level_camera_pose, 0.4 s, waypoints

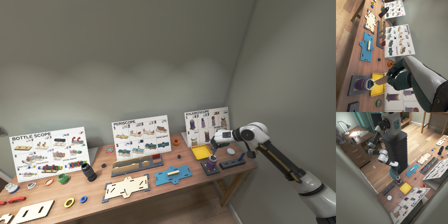R 282 515 442, 4 95 31, -96 -5 27, 0, tips 15 39 124, 24 51 125, 6 53 125, -10 43 56, -22 41 51. Base. Camera 1573, 0 54 84, 100 0 0
R570629360504595531404495527000t500500500i500500500m500500500r500500500l500500500 B500500500

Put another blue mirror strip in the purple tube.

R569636359507594534406495534000t503520492i497490495m500491495l501500501
